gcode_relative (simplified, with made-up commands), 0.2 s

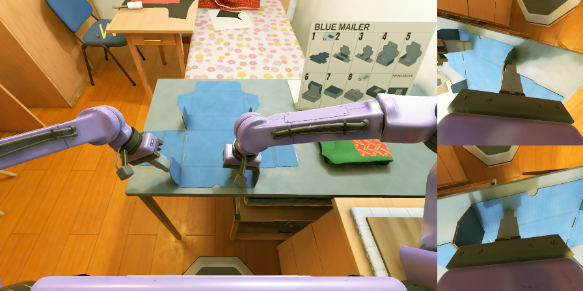R 406 -46 15, 1 16 -99, 0 99 16, 0. L 406 150 63, -1 -50 -87, 1 87 -50, 0. Base. Head 0 55. Camera 121 0 573, 57 0 -82, 0 -100 0

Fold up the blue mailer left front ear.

T1 G91 G1 X0.4 Y-0.2 Z0.2 A-0.1 B0.1 C-0.2 S0.0
T2 G91 G1 X-0.4 Y-22.2 Z-3.3
